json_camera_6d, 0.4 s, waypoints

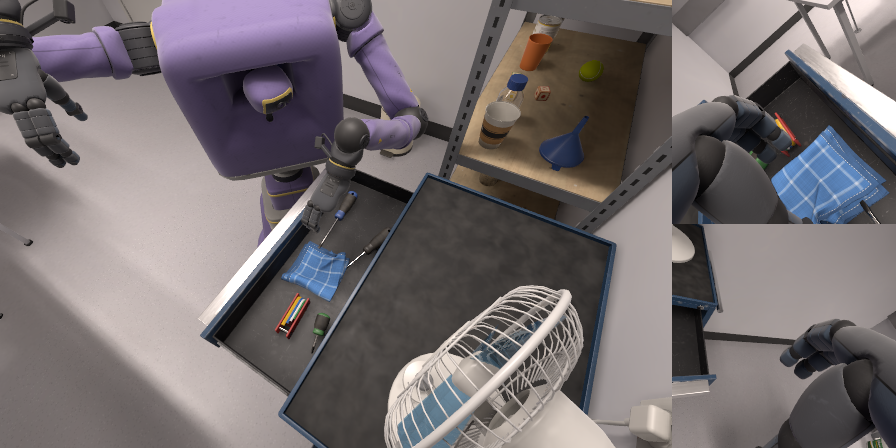R -404 -137 477, 6 56 83, 22 80 -56, 83, tips 17 -11 104, 26 92 107, 7 92 107. L -32 -23 746, 1 53 85, 53 -72 44, 66, tips 17 1 106, 26 -81 106, 7 -81 106. Camera 772, -6 -56 -83
{"right": {"position": [-0.404, -0.137, 0.477], "rotation": [0.973, -0.218, 0.075, 0.223, 0.801, -0.555], "gripper": 0.083, "thumb": [0.017, -0.011, 0.104], "index": [0.026, 0.092, 0.107], "middle": [0.007, 0.092, 0.107]}, "left": {"position": [-0.032, -0.023, 0.746], "rotation": [-0.846, -0.445, 0.293, 0.533, -0.720, 0.445], "gripper": 0.066, "thumb": [0.017, 0.001, 0.106], "index": [0.026, -0.081, 0.106], "middle": [0.007, -0.081, 0.106]}}

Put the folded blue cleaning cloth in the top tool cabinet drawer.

{"right": {"position": [-0.404, -0.137, 0.477], "rotation": [0.973, -0.219, 0.075, 0.223, 0.801, -0.555], "gripper": 0.083, "thumb": [0.017, -0.011, 0.104], "index": [0.026, 0.092, 0.107], "middle": [0.007, 0.092, 0.107]}, "left": {"position": [-0.026, -0.031, 0.740], "rotation": [-0.858, -0.408, 0.313, 0.512, -0.730, 0.452], "gripper": 0.066, "thumb": [0.017, 0.000, 0.105], "index": [0.026, -0.081, 0.106], "middle": [0.007, -0.081, 0.106]}}
